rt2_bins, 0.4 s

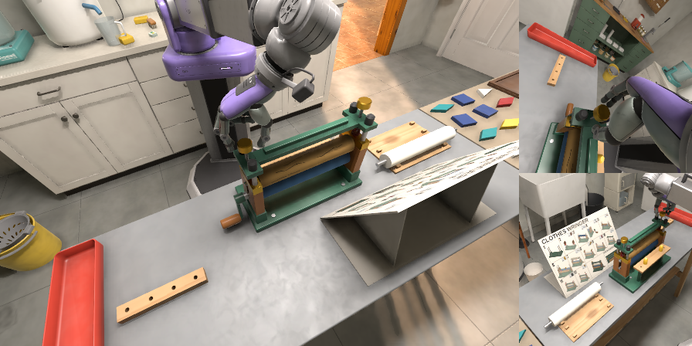R 640 197 271, 0 0 -100, -1 -100 0, 46, tips 15 17 122, 23 78 123, 6 78 123, -9 31 79, -18 32 70. Base. Camera 991 240 586, -65 -4 -76, 2 100 -7

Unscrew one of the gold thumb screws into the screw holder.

0 128 128 128 128 128 128 193 128 137 128 128 121 128 128 120 128 128 128 128 128 128 128 128 128 128
